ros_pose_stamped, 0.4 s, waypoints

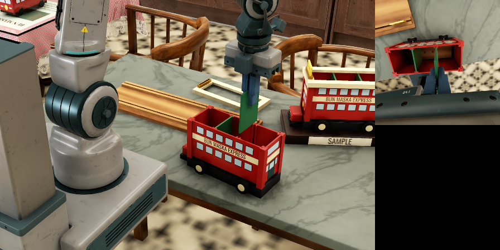R 320 -243 214, 1 0 -100, -13 -99 0, 3. Base. Camera -647 -652 774, 74 43 -52, 51 -86 1
pose: {position: {x: 0.3203, y: -0.2428, z: 0.2141}, orientation: {x: 0.998, y: -0.064, z: 0.004, w: 0.000}}
gripper: {position: 0.0033}
base: {forward: 0.0000, left: 0.0000, turn_left: 0.000}

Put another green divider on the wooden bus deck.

pose: {position: {x: 0.3205, y: -0.2409, z: 0.2084}, orientation: {x: 0.998, y: -0.066, z: 0.003, w: -0.001}}
gripper: {position: 0.0003}
